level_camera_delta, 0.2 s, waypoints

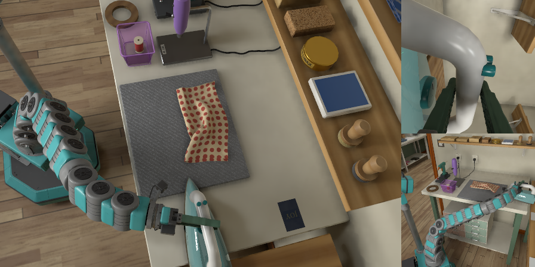R 131 942 134, 99 0 -14, 0 -100 0, 35. Camera 1976, 9 92 38, 99 -10 0

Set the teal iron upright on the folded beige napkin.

R500500501500500500465
